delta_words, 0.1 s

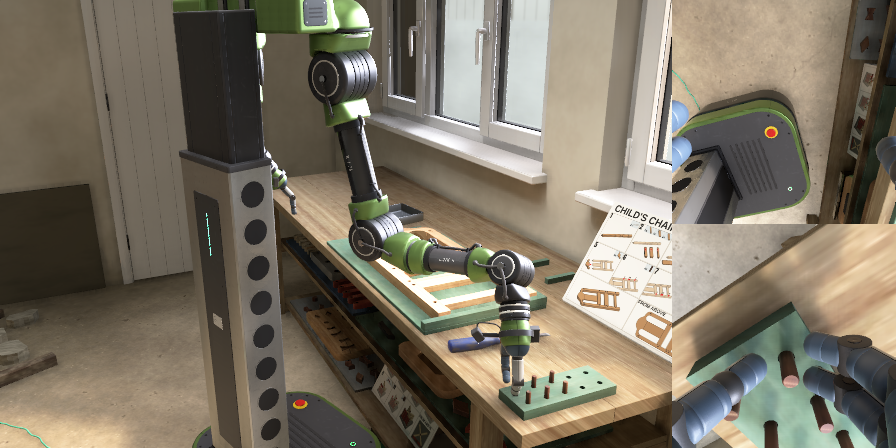R 340 740 1132, 5 100 8, 10 -9 99, 21, tips 0 -19 146, 12 20 147, -12 18 147. L -229 659 2079, -1 100 0, 95 1 31, 111, tips 0 65 146, 12 -63 147, -12 -63 147. Base. Camera 774, -1 32 95, 100 3 0

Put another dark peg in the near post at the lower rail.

R right 0 close 5t500504500i500501500m500495499 L right 0t500500500i500500500m500500500 B500500500
